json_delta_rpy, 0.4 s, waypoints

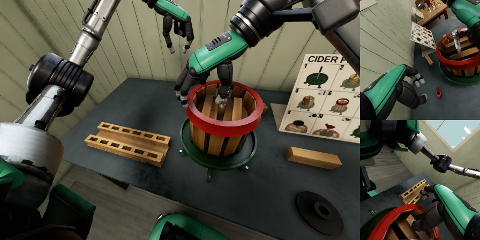R 405 91 280, -2 9 -100, -44 89 9, 66, tips 15 6 124, 24 87 126, 6 87 125, -10 40 66, -22 39 59. L 608 230 321, 0 0 -100, -42 91 0, 26, tips 14 -22 124, 24 -62 125, 7 -62 125, -10 -42 56, -21 -41 51. Base. Camera 177 35 468, 60 32 -74, 38 -92 -9

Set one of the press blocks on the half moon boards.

{"right": {"position": {"x": -25.9, "y": -43.2, "z": -8.6}, "rotation": {"roll": 2.4, "pitch": -0.6, "yaw": 26.0}, "thumb": {"thumb_x": -0.1, "thumb_y": 0.2, "thumb_z": 0.0}, "index": {"index_x": 0.0, "index_y": 0.2, "index_z": 0.0}, "middle": {"middle_x": 0.0, "middle_y": -0.2, "middle_z": 0.0}, "ring": {"ring_x": 0.0, "ring_y": 0.1, "ring_z": -0.6}, "little": {"little_x": 0.2, "little_y": -0.1, "little_z": 0.0}}, "left": {"position": {"x": -0.1, "y": 0.0, "z": 0.0}, "thumb": {"thumb_x": 0.2, "thumb_y": -0.2, "thumb_z": 0.0}, "index": {"index_x": 0.0, "index_y": -0.7, "index_z": 0.0}, "middle": {"middle_x": 0.0, "middle_y": -0.5, "middle_z": 0.1}, "ring": {"ring_x": -0.1, "ring_y": -0.2, "ring_z": -0.4}, "little": {"little_x": -0.1, "little_y": 0.0, "little_z": 0.2}}, "base": {"forward": 0.1, "left": 0.0, "turn_left": 0.0}}
